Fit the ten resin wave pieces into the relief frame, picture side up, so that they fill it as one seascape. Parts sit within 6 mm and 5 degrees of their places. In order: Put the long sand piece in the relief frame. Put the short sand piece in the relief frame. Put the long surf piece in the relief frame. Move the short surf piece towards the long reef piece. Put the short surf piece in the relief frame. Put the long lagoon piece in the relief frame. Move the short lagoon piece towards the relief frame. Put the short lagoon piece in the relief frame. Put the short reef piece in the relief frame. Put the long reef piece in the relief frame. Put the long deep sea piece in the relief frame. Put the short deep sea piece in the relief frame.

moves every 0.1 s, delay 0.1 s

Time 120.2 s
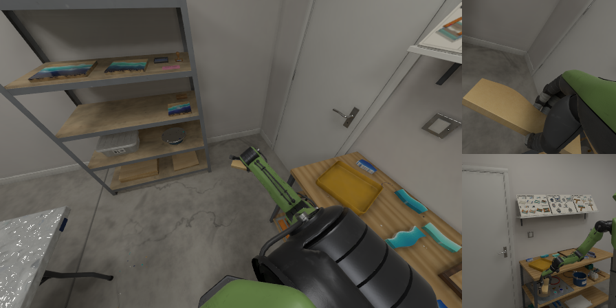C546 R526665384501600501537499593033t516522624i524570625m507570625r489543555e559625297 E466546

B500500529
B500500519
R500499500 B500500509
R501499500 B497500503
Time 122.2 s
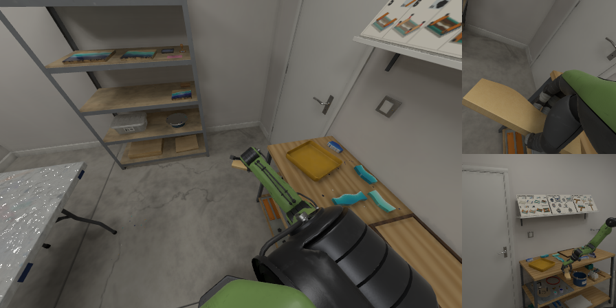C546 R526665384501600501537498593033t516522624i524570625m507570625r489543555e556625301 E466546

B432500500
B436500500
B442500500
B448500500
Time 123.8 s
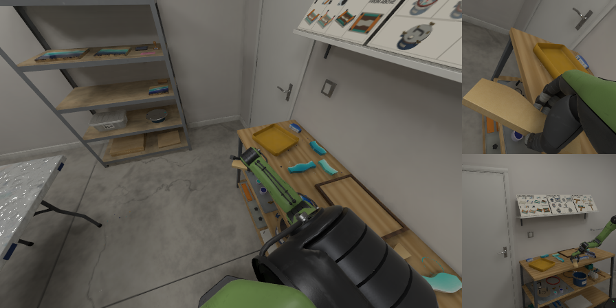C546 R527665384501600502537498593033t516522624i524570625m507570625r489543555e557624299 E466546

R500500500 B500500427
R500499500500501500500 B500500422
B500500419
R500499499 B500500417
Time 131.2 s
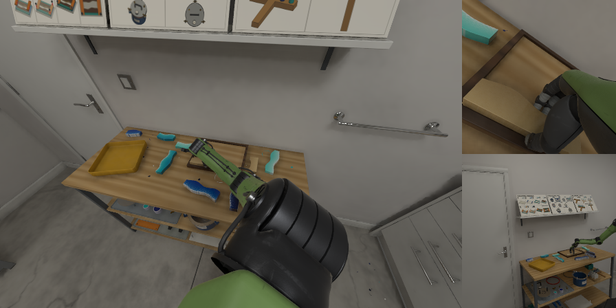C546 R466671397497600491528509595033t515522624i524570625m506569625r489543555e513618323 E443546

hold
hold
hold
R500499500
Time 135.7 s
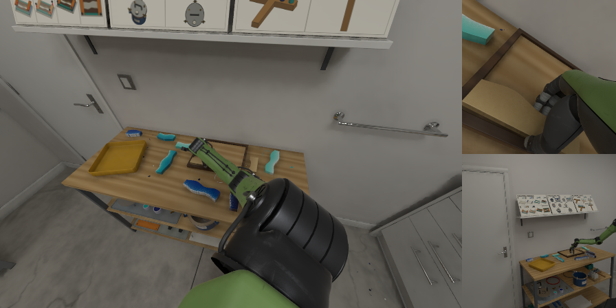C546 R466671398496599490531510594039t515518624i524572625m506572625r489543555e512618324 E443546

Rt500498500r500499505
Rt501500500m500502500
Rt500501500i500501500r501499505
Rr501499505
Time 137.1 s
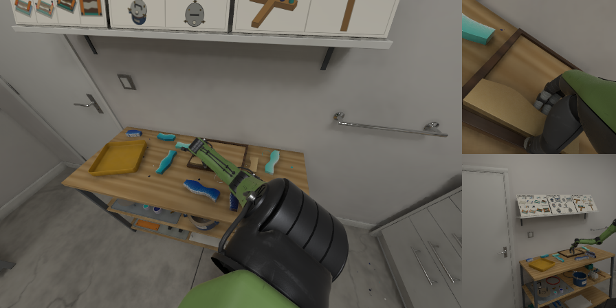C546 R466671397496599490531510594044t515517624i524576625m506576625r490540566e512618324 E443546

R500500497
hold
R499499498
hold
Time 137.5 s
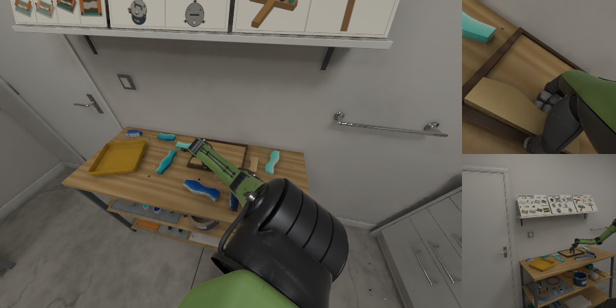C546 R465671396496599490531510594044t515517624i524576625m506576625r490540566e512619323 E443546

R499500498
hold
R499500498
R499500498
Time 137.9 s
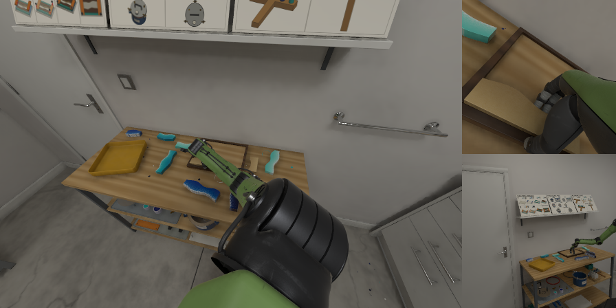C546 R465671396496599490531511594044t515517624i524577625m506577625r490540566e513619323 E443546

R499500498500500500500
Ri500499500
Rm500498500
Ri500498500
hold
R500499500m500497499
R500499502i500497500
R500497503m500497499
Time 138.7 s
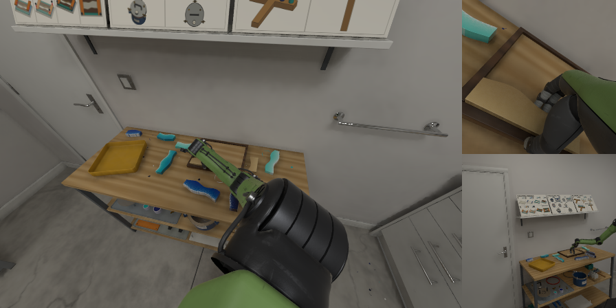C546 R465671395496599490531511594045t515517624i524577625m506578626r490540566e513619323 E443546

R500493502m500497500
R500493501501500500500m500499500
R500496500i500501500m500501500
hold
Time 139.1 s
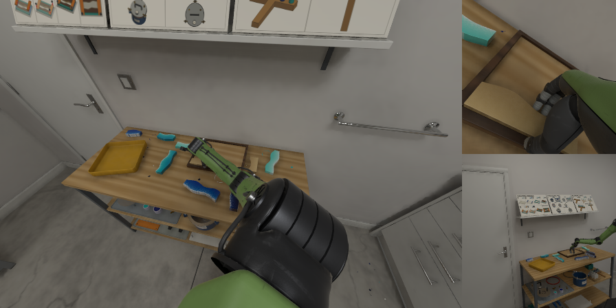C546 R465669396496599491531510594043t515517624i524575625m506575625r490540566e512618323 E443546

hold
hold
R500497500
R500491500e499491500
R500482500e499482500
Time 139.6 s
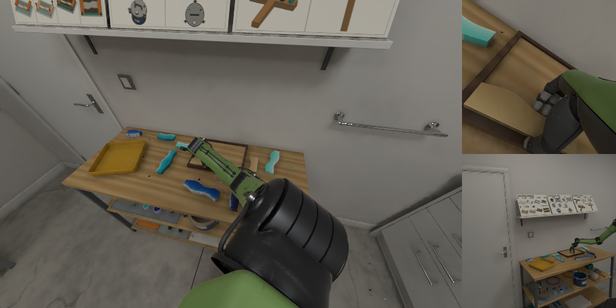C546 R465668396496600491531510594044t515517624i524576625m506576625r490540566e513618323 E443546

R500475500e500476500
R500474499e500476501
R501476500e500477500
R500482500e499479500
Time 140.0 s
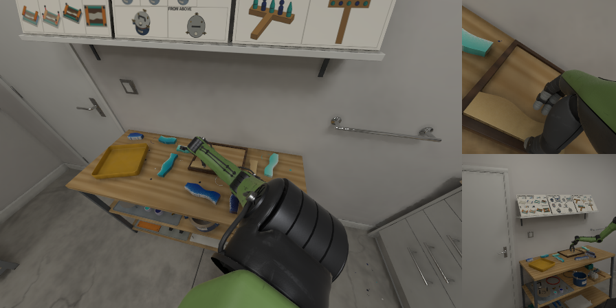C546 R465668396496600491531510594044t515517624i524576625m506576625r490540566e513618324 E443546

R500491500
hold
hold
hold
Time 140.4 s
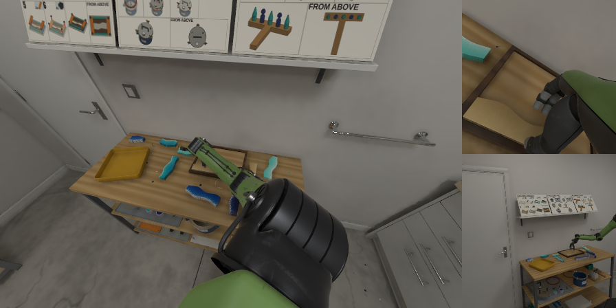C546 R465669396496600491531510594044t515517624i524576625m506576625r490540566e513618324 E443546

hold
R504501504503498500500t500495500i500505500m500505500
R509503508506496501500
R516506513509494501500
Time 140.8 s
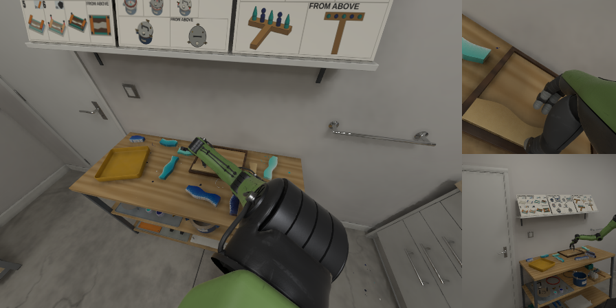C546 R466669397496600493530508595049t515515625i524579626m506579625r490540566e514619324 E443546

R521507516511492502500
R524507517512490502500
R524505516513489502500
R524503513512489501500
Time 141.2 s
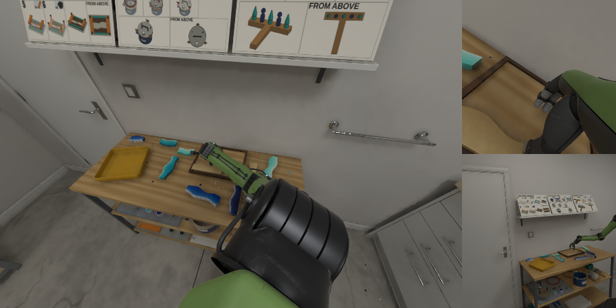C546 R474672404494599508518493598053t515512624i524581625m506581625r490540566e524619323 E443546

R523501510511488501500
R523501509510488500500
R525500508510487499500
R524500507509486499500
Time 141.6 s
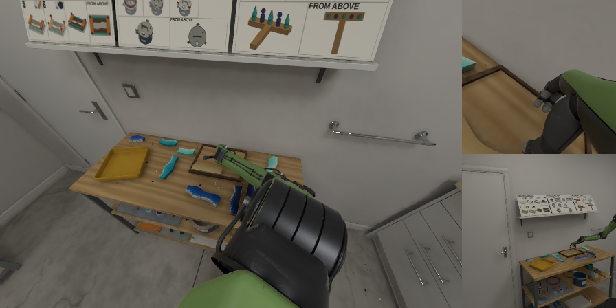C546 R484672409491597522501478598053t515512624i524581625m506581625r490540566e538617322 E443546

R523499505508486499500
R522498503507486499500
R523497501506485498500
R523497499505485497500
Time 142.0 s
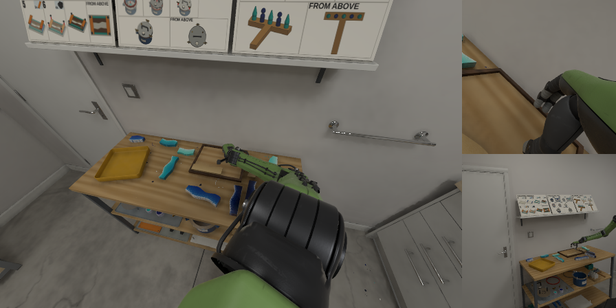C546 R493672411488594530481468593053t515512624i524581625m506581625r490540566e551612322 E443546

R523497499504485497500
R522497498503485497500
R523496498503485496500
R522495496502484496500
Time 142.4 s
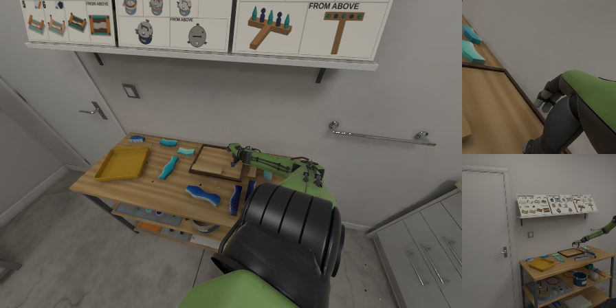C546 R502671410485593533460464584053t515512624i524581625m506581625r490540566e561603323 E443546

R521494495501484496500
R521494494500485496500
R520493494499485495500
R519492494499485495500
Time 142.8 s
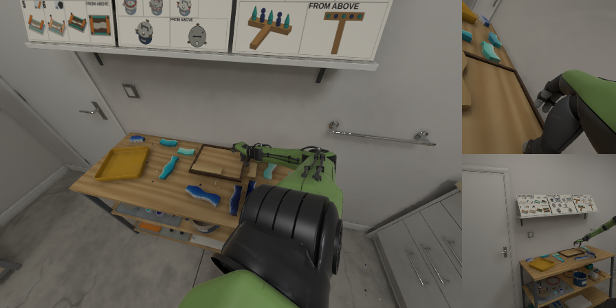C546 R511668408484594530441466573053t515512624i524581625m506581625r490540566e567593326 E443546

R519492493498485495500
R519492492497485494500
R518492492497485494500
R517491492496486494500
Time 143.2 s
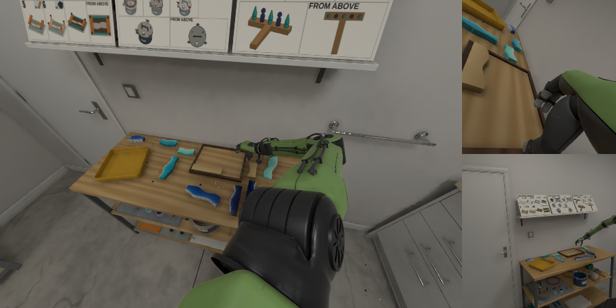C546 R519665405485596524424473559053t515512624i524581625m506581625r490540566e570582330 E443546

R518492491495486494500
R518491490494486494500
R517491490494486493500
R516490491493487493500
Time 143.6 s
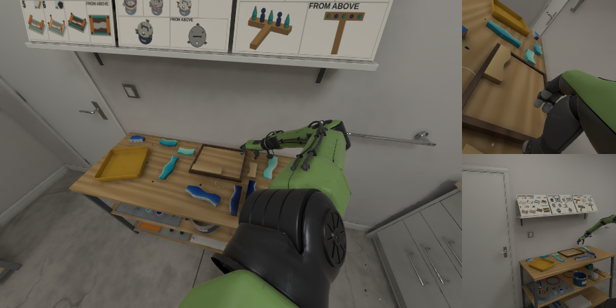C546 R527662401489598515412484544053t515512624i524581625m506581625r490540566e569572334 E443546

R516490491493487493500
R514491491493489494500
R511492491494490494500
R508494493495493496500
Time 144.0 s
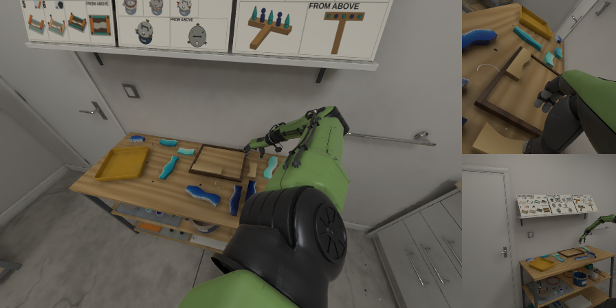C546 R533659397496600504404495529053t515512624i524581625m506581625r490540566e565565338 E443546

R506495495497495497500
R503497497498497498500
hold
R500500500
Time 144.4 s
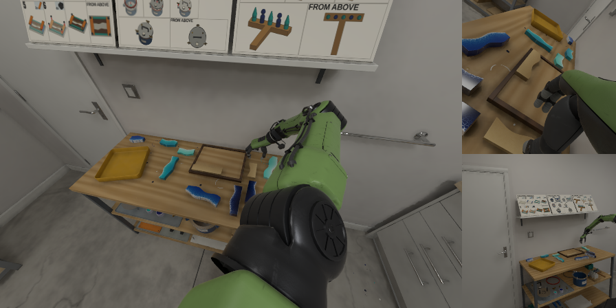C546 R536657395500600500403500523053t515512624i524581625m506581625r490540566e563562340 E443546

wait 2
R500504500e500505500
R500510500e500511500
R500518500e500518500
R500524501e501522499
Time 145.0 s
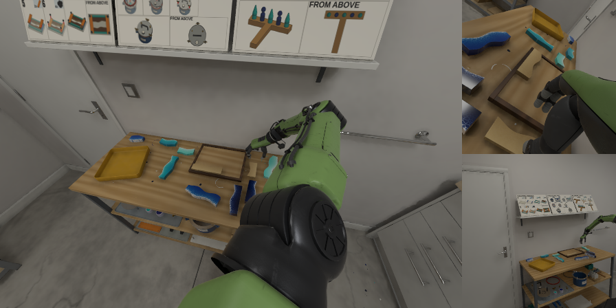C546 R536657395500600500403500523053t515512624i524581625m506581625r490540566e563562340 E443546

R500530500e502525499
R500529500e501525499
R499526501e501524499
R499525502e500524500
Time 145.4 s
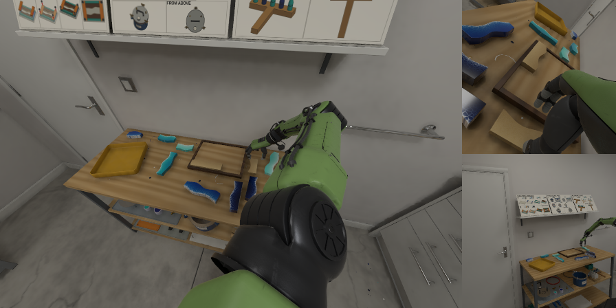C546 R536658395501600501403501523053t515512624i524581625m506581625r490540566e563562339 E443546

R499525502e500524500
R500525501e500524500
R500525501e500524500
R500525501e500524500
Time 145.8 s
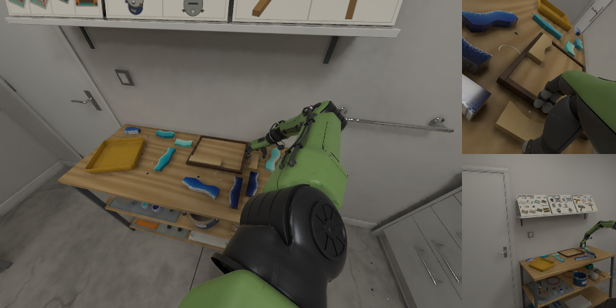C546 R536658395501600501403500523053t515512624i524581625m506581625r490540566e563562339 E443546

R500522501e500523500
R500516501e498520501
R500508501
hold
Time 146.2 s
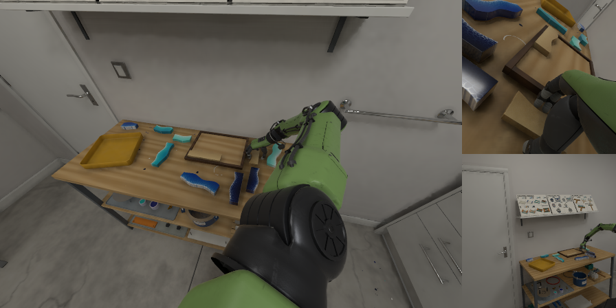C546 R536657395500600500403500523053t515512624i524581625m506581625r490540566e563562340 E443546

hold
R500500499
hold
Rt500504500i500497500m500498500
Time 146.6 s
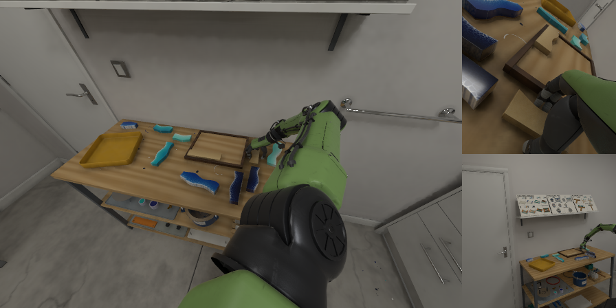C546 R536657395500600500403500523053t515512624i524581625m506581625r490540566e563562340 E443546

Rt500512500i500489500m500489500
Rt500513500i500488500m500488500
Rt500511500i500487500m500488500
Rt500502499i500499499m500500499
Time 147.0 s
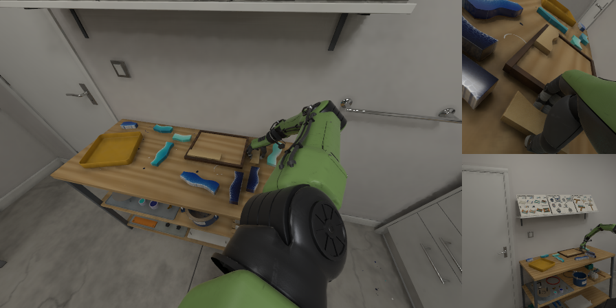C546 R536657395500600500403500523036t515521625i524572626m506573625r490540566e563562340 E443546

Rt501515496i499495498m500496498r500500498
Rt503527492i498490497m499491496r500500497
Rt503530490i498486496m499486495r500500497
Rt503530490i498483496m499484495r500500497
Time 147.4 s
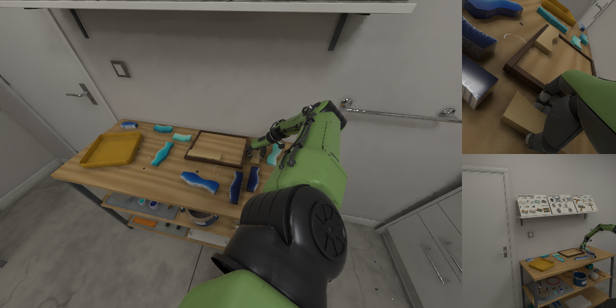C546 R536657395500600500403500523034t515523624i524571625m506572625r490540564e563562340 E443546

Rr500500497
Rr500500497
Rr500501497
hold
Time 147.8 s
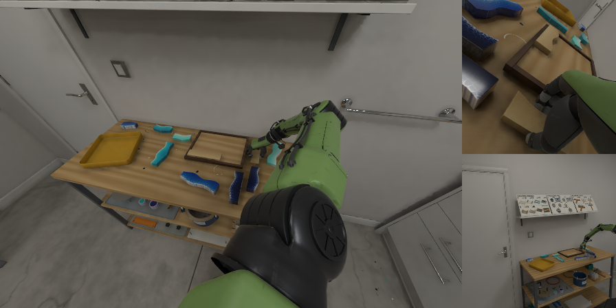C546 R536657395500600500403500523033t515523624i523571625m506571625r490540560e563562340 E443546

hold
Rr500501498
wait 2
R499499500
R499493500e500494500
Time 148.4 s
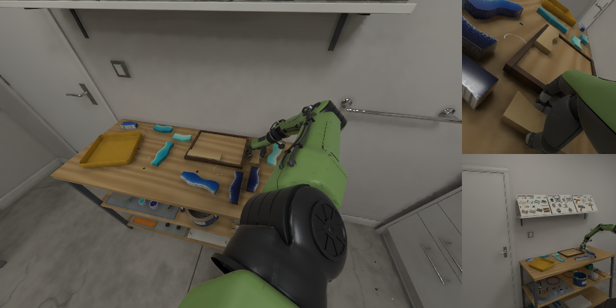C546 R536657395500600500403500523033t515523624i523571625m506571625r490542556e563562340 E443546

R500484500e500485500
R500475500e499478500
R500471499e499475501
R500471499e499475501
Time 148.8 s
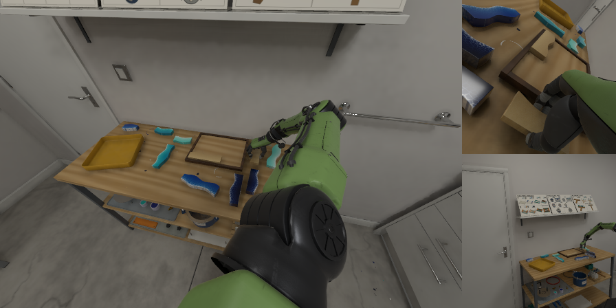C546 R536657396500600500403500522033t515523624i523571625m506571625r490542556e563563340 E443546

R500475499e500476500
R500481499e501479499
R500490498
R500497499
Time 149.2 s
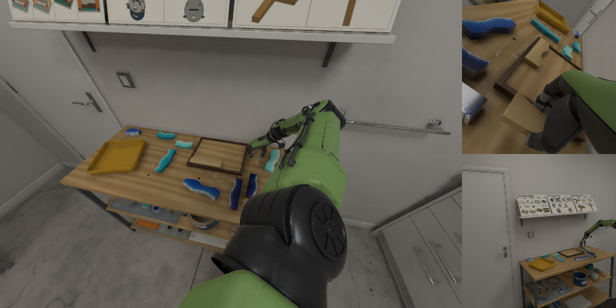C546 R536657395500600500403500523033t515523624i523571625m506571625r490542556e563563340 E443546

hold
hold
hold
hold
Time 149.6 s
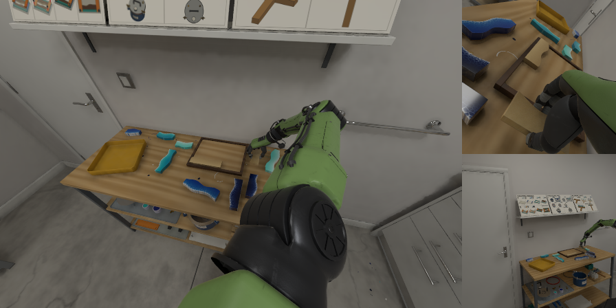C546 R536657395500600500403500523033t515523624i523571625m506571625r490542556e563562340 E443546

B493500500
B480500500
B465500500
B452500500
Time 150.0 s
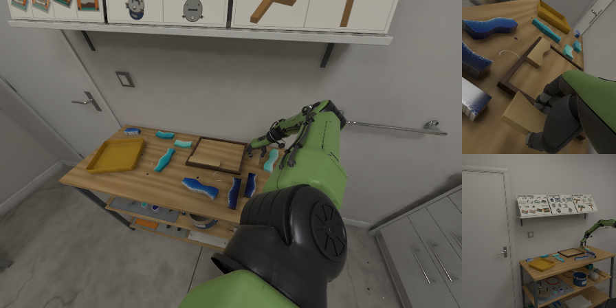C546 R536657395501600499403501523033t515523624i523571625m506571625r490542556e563562340 E443546

B442500499
B437500500
B437500500
B441500500
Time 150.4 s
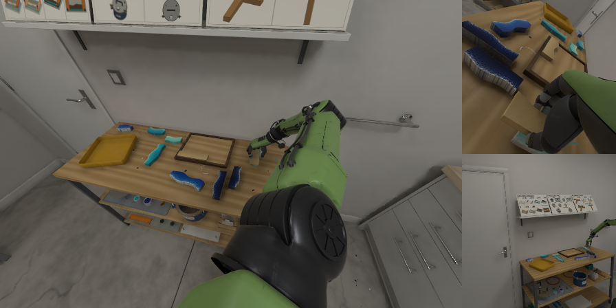C546 R536657395500600500403500523033t515523624i523571625m506571625r490542556e560562342 E443546

B450500500
B462500500
B477500500
hold
